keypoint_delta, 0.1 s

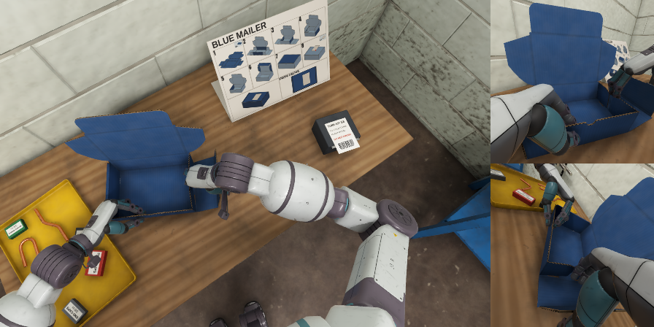R -113 902 240, 14 99 5, -94 11 33, 86, tips 22 4 153, 30 110 155, 6 110 155. L -335 921 152, 56 81 16, 11 11 -99, 0, tips 22 -47 153, 30 -64 155, 5 -64 154. Base. Camera 978, 0 94 33, 100 0 0

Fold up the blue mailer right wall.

R483495499521490501515505505t500500500i500501500m500501500 L501506500500500499500500499t501472489i499520490m501509496 B500500500
